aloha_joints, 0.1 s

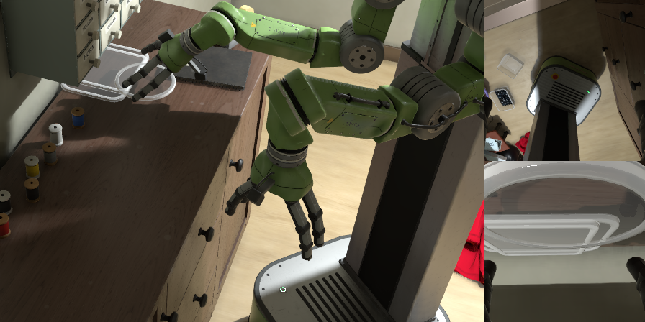R joints 31 -27 20 108 153 66 85, 427 -442 50, 54 -48 -70, 67 75 0, 126, tips 18 -77 146, 18 76 146, -18 65 147, -18 -73 148. L joints 6 -13 96 35 107 163 -143, 499 239 232, 0 0 -100, 43 -91 0, 126, tips 18 74 147, 18 -74 147, -18 -74 147, -18 74 147. Torso joints 736. Camera 1052 946 1170, -41 -62 -67, -87 49 9
[0.098, -0.230, 1.679, 0.605, 1.868, 2.837, -2.503, 1.00, 0.018, 0.074, 0.147, 0.018, -0.074, 0.147, -0.018, -0.074, 0.147, -0.018, 0.074, 0.147, 0.534, -0.470, 0.347, 1.889, 2.665, 1.148, 1.490, 1.00, 0.018, -0.077, 0.146, 0.018, 0.076, 0.146, -0.018, 0.065, 0.147, -0.018, -0.073, 0.148, 0.736]

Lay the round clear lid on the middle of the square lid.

[0.098, -0.233, 1.682, 0.606, 1.867, 2.838, -2.503, 1.00, 0.018, 0.074, 0.147, 0.018, -0.074, 0.147, -0.018, -0.074, 0.147, -0.018, 0.074, 0.147, 0.612, -0.353, 0.352, 1.784, 2.660, 1.170, 1.472, 0.97, 0.018, -0.074, 0.147, 0.018, 0.073, 0.147, -0.018, 0.065, 0.147, -0.018, -0.072, 0.148, 0.736]
